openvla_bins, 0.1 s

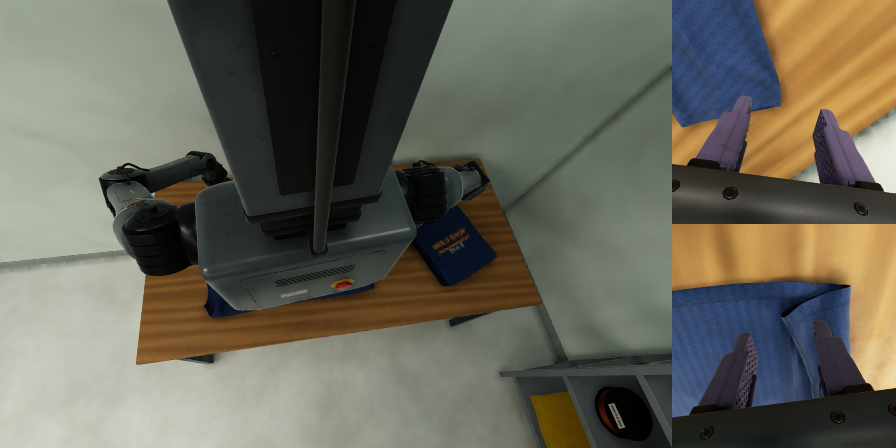R 120 182 1263, -8 44 89, 32 86 -40, 49. L -446 -104 1309, -10 31 95, -68 -72 17, 55. Base. Camera 1271, 8 -44 -89

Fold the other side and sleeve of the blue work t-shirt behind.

127 131 132 128 127 126 133 128 128 128 128 128 128 148 128 128 128
